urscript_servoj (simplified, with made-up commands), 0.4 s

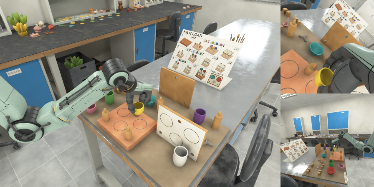R joints 26 12 112 21 -92 -32, 582 -154 142, 1 -3 -100, 98 19 1, 45, tips 19 22 149, 31 86 150, 9 87 150, -14 51 68. Torso joints 753. Base. Camera 215 -606 645, 51 61 -60, 77 -64 0
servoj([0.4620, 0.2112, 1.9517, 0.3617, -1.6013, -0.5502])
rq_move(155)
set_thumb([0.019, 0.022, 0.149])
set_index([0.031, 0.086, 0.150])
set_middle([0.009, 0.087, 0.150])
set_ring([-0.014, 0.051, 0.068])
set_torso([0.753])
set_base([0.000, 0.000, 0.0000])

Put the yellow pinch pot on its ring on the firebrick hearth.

servoj([0.4775, 0.0002, 2.1116, 0.3721, -1.5760, -0.5551])
rq_move(187)
set_thumb([0.020, 0.033, 0.147])
set_index([0.030, 0.080, 0.149])
set_middle([0.008, 0.082, 0.149])
set_ring([-0.013, 0.051, 0.068])
